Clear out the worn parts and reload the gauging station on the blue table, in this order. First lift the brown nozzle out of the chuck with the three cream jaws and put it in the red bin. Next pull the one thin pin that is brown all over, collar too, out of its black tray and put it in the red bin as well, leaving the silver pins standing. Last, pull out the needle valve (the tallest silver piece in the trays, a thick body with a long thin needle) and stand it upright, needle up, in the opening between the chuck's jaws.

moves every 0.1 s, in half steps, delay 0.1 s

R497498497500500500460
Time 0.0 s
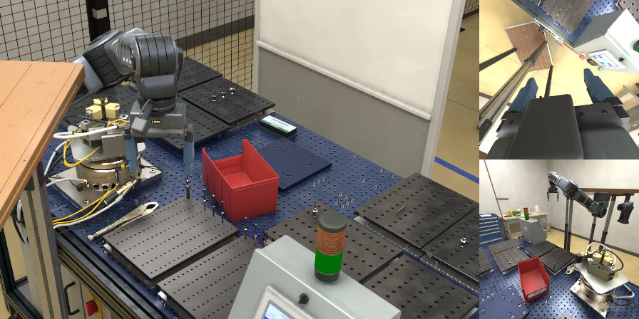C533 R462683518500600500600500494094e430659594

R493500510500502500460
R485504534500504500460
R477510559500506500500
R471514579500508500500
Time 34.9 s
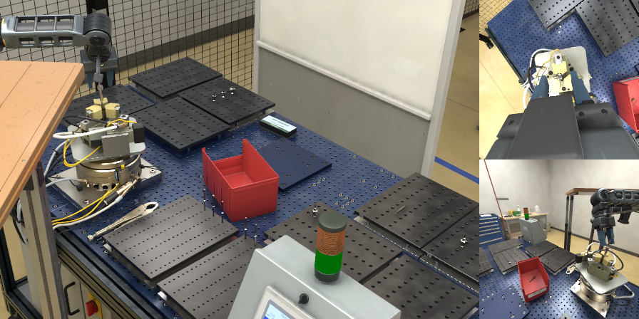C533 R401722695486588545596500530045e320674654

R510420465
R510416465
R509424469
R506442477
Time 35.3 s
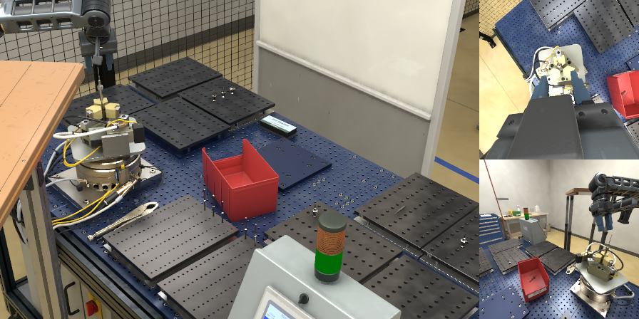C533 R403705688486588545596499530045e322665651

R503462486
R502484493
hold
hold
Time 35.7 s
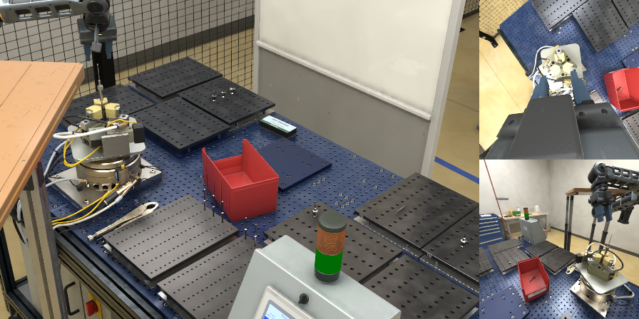C533 R404699685486588545595500530045e323662650

hold
hold
hold
hold
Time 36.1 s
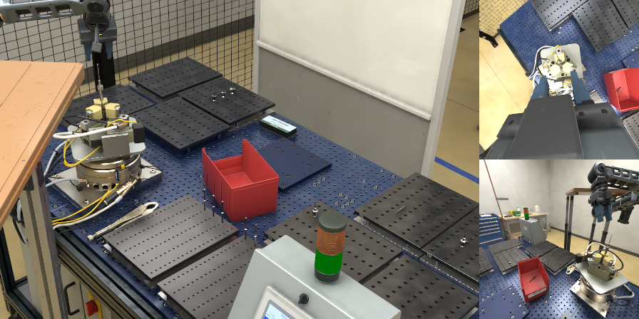C533 R404699685486588545595500530045e323662650

hold
hold
hold
hold
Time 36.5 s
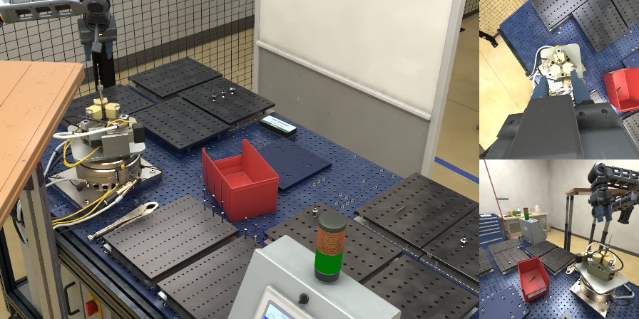C533 R404699685486588545595500530045e323662650

done
